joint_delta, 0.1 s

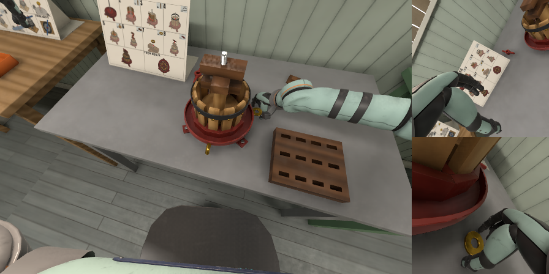R joints 76 63 -78 103 62 -52 66, 575 -167 12, 2 1 -100, 92 40 2, 35, tips 12 6 104, 13 70 106, 5 37 61. L joints 72 119 -31 114 134 -83 27, 441 384 367, 8 18 -98, -93 38 0, 60, tips 12 -3 105, 20 -76 106, 6 -75 106. Torso joints 166. Base. Camera 184 6 500, 46 5 -88, 7 -100 -2

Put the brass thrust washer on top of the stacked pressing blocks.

R494494499493491506499497t501504500i500500500m500500501 L499495503498498496503501t500501500i500500500m500500500 B500500500
